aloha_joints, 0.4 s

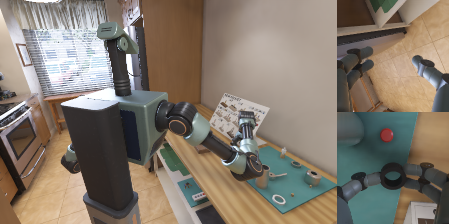R joints 13 46 98 48 -109 -49, 457 -458 898, 0 0 -100, 57 82 0, 27, tips 0 -23 128, 12 21 130, -12 21 130. L joints -22 18 120 0 -54 21, 458 327 800, 69 13 -72, -71 -8 -70, 60, tips 0 39 145, 12 -38 147, -12 -38 146. Torso joints 708. Base. Camera -434 -426 1498, 84 40 -37, 42 -91 -5
[-0.391, 0.320, 2.087, 0.007, -0.948, 0.370, 0.48, 0.000, 0.039, 0.145, 0.012, -0.038, 0.147, -0.012, -0.038, 0.146, 0.235, 0.809, 1.718, 0.839, -1.905, -0.858, 0.22, 0.000, -0.023, 0.128, 0.012, 0.021, 0.130, -0.012, 0.021, 0.130, 0.708, 0.000, 0.000, 0.000]

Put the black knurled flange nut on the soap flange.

[-0.390, 0.320, 2.086, 0.008, -0.948, 0.370, 0.48, 0.000, 0.039, 0.145, 0.012, -0.038, 0.147, -0.012, -0.038, 0.146, 0.302, 0.737, 1.742, 0.726, -1.891, -0.820, 0.10, 0.000, -0.016, 0.126, 0.012, 0.013, 0.127, -0.012, 0.013, 0.127, 0.708, 0.000, 0.000, 0.000]
